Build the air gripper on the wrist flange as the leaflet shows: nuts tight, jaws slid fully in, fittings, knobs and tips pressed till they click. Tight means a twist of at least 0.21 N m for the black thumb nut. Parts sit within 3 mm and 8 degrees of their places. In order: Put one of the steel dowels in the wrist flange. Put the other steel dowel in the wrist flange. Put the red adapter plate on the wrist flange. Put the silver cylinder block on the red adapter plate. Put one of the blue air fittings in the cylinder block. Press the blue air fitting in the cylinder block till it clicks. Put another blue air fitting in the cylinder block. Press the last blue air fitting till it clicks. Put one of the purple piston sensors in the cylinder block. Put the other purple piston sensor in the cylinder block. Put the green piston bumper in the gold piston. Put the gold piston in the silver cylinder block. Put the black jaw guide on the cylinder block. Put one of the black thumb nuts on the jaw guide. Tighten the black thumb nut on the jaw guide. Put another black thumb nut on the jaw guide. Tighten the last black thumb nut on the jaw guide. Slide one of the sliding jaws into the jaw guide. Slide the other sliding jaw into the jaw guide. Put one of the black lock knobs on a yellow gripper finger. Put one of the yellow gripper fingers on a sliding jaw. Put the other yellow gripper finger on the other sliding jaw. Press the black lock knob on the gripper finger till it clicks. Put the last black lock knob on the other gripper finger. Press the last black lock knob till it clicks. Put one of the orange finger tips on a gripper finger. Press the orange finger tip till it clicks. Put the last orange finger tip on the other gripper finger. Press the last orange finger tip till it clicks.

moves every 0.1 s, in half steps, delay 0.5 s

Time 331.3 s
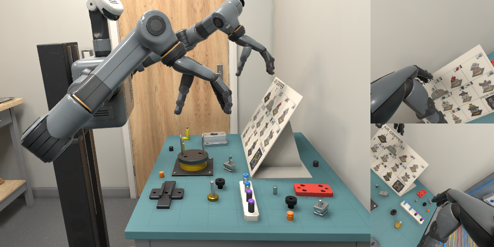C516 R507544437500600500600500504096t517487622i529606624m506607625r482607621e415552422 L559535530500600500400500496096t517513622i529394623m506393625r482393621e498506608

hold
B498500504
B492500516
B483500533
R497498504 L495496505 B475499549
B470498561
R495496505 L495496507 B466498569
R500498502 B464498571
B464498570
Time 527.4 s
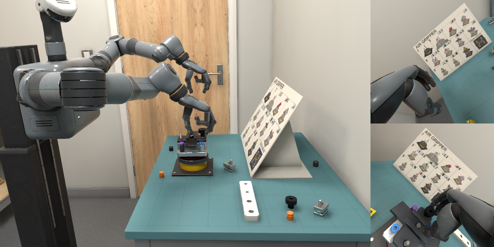C516 R504579501499600500600501509040t517520624i527583625m506570624r487540567e441523415 L509558584500600500401500510041t517482624i526424625m506424625r487460566e414508645

R536502536i500505501e533500531
R504500529e518496520
R485498525i500502500e510504510
R488498530t506504500e512502513
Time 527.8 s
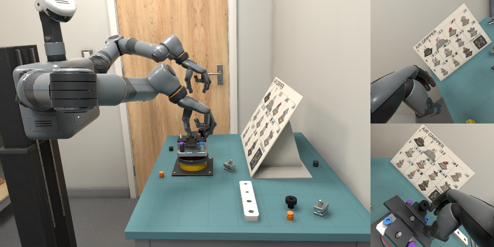C516 R507580497499600500600501509035t517520624i526569624m506573625r487540567e441523415 L508558584500600500401500510041t517482624i526424625m506424625r487460566e414508645

R503498535t506505500
R511500537t506507500
R507498534t505510499
R481500525t503511499 L503500496
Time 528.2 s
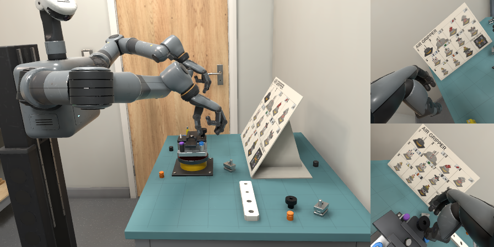C516 R513580503498600499600502509041t512516623i526573625m506574624r487540567e446524420 L509558584500600500401500510041t517482624i526424625m506424625r487460566e413508645

R442500517t500503500
R434498505t498498500 L496498497
R460498486 L496498499
R491500474t498497500
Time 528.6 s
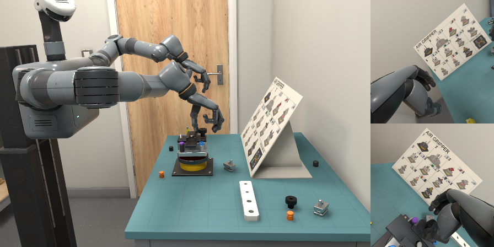C516 R513580510498600500600502509041t518517624i526574624m506574624r487540567e450524425 L509558585500600500400500510041t517482624i526424625m506424625r487460566e413508645

R508502471
R514502462
R509502455m500495499 L500498492
R501502464m500491498e485492485
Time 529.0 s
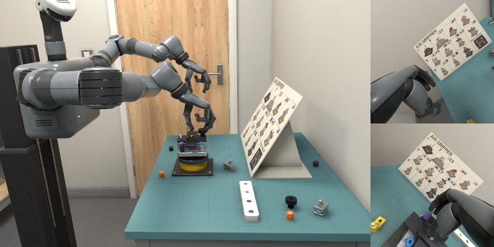C516 R503579513499600500600501509036t518521623i526574624m506574625r487540567e448524423 L509558584500600500400500510041t517482624i526424625m506424625r487460566e413508645

Rm500490498
Rm500490498
R496502501i499493499m500491498 L497500504
Rm500491498
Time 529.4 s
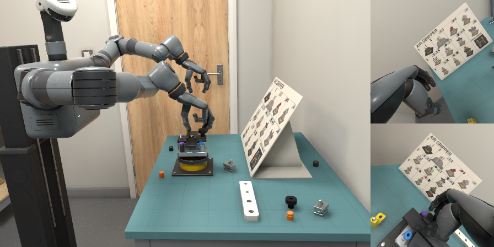C516 R504579508499600500599501510041t517520623i526574624m506581626r487540567e445524419 L509558585500600500400500510041t517482624i526424625m506424625r487460566e413508645

R493502493i499492500m500491498
R493502482i499492500
R491502476i499491499m500492498 L496498501
R485502473i499489499
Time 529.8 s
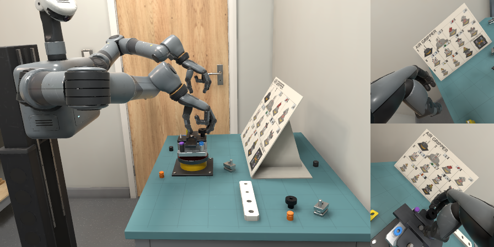C516 R505579505499600500600501509042t517519623i526579625m506577625r487540567e444523418 L509558584500600500401500510041t517482624i526424625m506424625r487460566e414508645

R487502471i499486498m500502500 L496498497
R496502469i499484498m500506501
R519500486i499485498
R553498511i500495499m500504501
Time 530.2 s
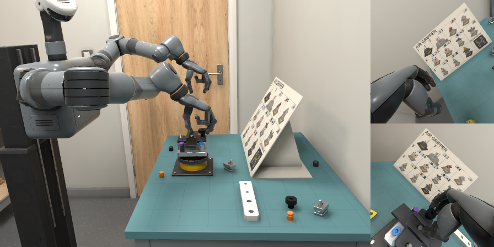C516 R505579503499600500600501509039t517519623i527580625m506570624r487540567e442523416 L509558584500600500401500510041t517482624i526424625m506424625r487460566e413508645

R561500531i500505501
R536502534i501508501e532500533
R504500529
R485498525
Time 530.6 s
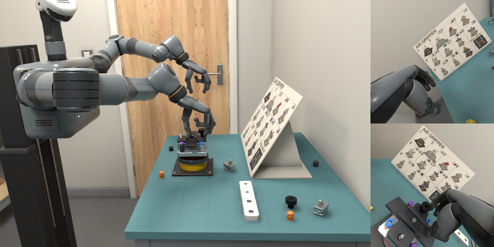C516 R504580497499600500600501509034t517519623i525568624m506571624r487540567e439523413 L509558584500600500401500510041t517482624i526424625m506424625r487460566e414508645

R486498530t505504500
R501498535t506505500i500501500
R511500537t507506500 L503502507
R507500534t506510500
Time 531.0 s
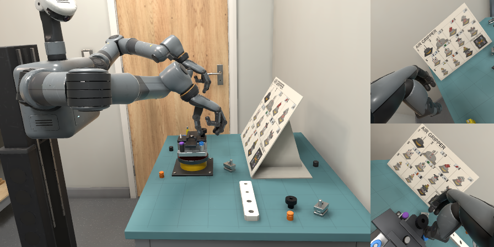C516 R514580502498600499600502509040t513516623i526572624m506574624r487540567e445523420 L509559584500600500400500510041t517482624i526424625m506424625r487460566e414508645

R482500527t503511499
R443500519t499503500 L501500496
R434498505t498498500e489494485
R458498485e482488478
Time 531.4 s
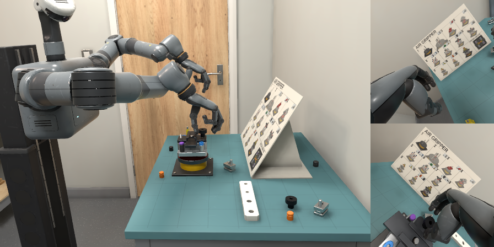C516 R512580508498600500600502509044t515513624i526574624m506574624r487540567e449524423 L508558584500600500401500510041t517482624i526424625m506424625r487460566e413508645

R489500473t498497500e480494476
R508502471 L500500498
R516502462t499499500m500496499
R511502455 L500498492
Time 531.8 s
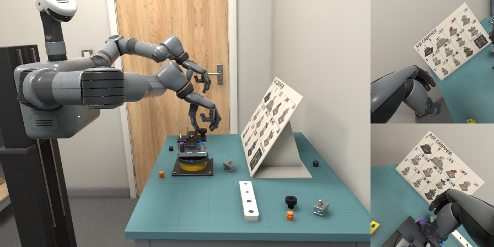C516 R505580513498600500600502509035t519523623i526574624m506574624r487540567e449524424 L509558584500600500400500510041t517482624i526424625m506424625r487460566e413508645

R501502455m500491499
R497502465m500490498
R494502470i500495500m500490498
R489502475i499491499m500496499 L497498504
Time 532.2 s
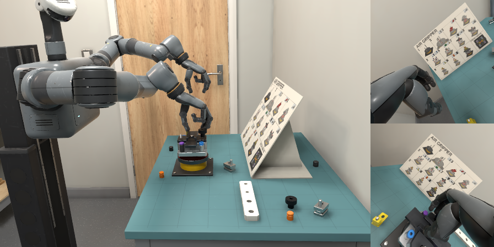C516 R503579511499600500599501511041t517520623i526574624m506579625r487540567e446523420 L509558585500600500400500510041t517482624i526424625m506424625r487460566e413508645

R491502474i499488499m500502501
R498502469i499486499m500504501
R520500484i499487499
R555498511i500495499e528502524 L498500502
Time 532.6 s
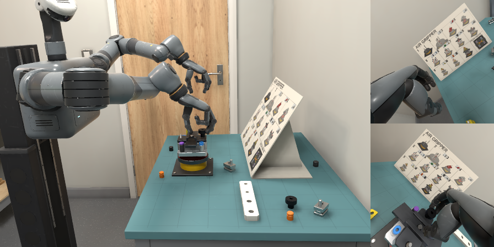C516 R505579502499600500600501509041t517519623i527582625m506572624r487540567e442523416 L509558584500600500400500510041t517482624i526424625m506424625r487460566e414508645

R561500533i500503500e543500541
R536502536i500505501
R504500529 L500500502
R487496526t503503500
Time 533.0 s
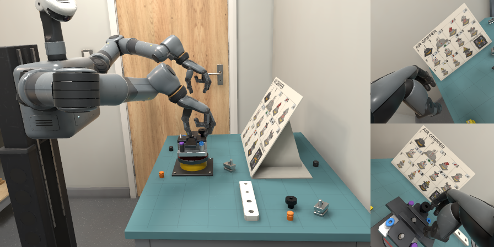C516 R504580496499600500600501509036t517519623i526571624m506573624r487540567e439523413 L509558584500600500401500510041t517482624i526424625m506424625r487460566e414508645

R488498530t506505500i500501500
R501498535t507506500
R511498535
R508498532t505510500
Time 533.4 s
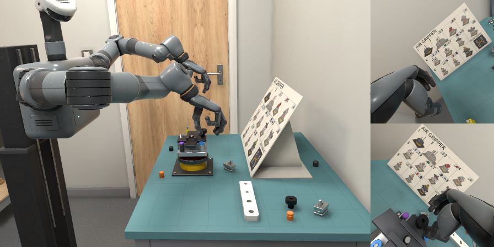C516 R514580502498600499600502509041t513516623i526573625m506574624r487540567e445523420 L509559584500600500401500510041t517482624i526424625m506424625r487460566e413508645

R483500525t503510499 L503500496
R443500519t499503500
R434498505t498498500
R458498485t497497500e482490478
